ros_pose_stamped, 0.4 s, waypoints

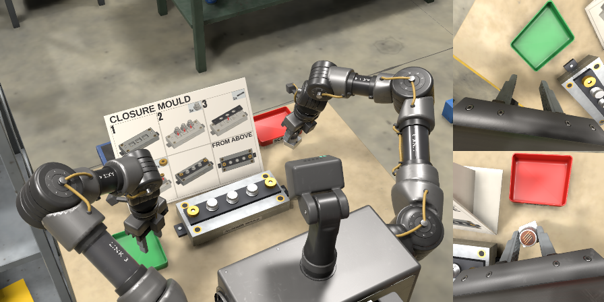R 649 -311 958, 32 9 -94, 27 -96 0, 33. L 447 220 1007, 0 0 -100, 50 -86 0, 46. Base. Camera -491 430 2299, 63 -29 -72, -44 -90 -3
right_pose: {position: {x: 0.6491, y: -0.3115, z: 0.9580}, orientation: {x: -0.977, y: -0.132, z: -0.166, w: 0.025}}
right_gripper: {position: 0.0330}
left_pose: {position: {x: 0.4470, y: 0.2196, z: 1.0066}, orientation: {x: 0.965, y: 0.261, z: 0.002, w: 0.001}}
left_gripper: {position: 0.0457}
base: {forward: 0.0000, left: 0.0000, turn_left: 0.000}

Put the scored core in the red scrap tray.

right_pose: {position: {x: 0.7502, y: -0.3283, z: 0.9451}, orientation: {x: -0.985, y: 0.013, z: -0.171, w: -0.001}}
right_gripper: {position: 0.0000}
left_pose: {position: {x: 0.4467, y: 0.2201, z: 1.0062}, orientation: {x: 0.965, y: 0.261, z: 0.001, w: 0.001}}
left_gripper: {position: 0.0452}
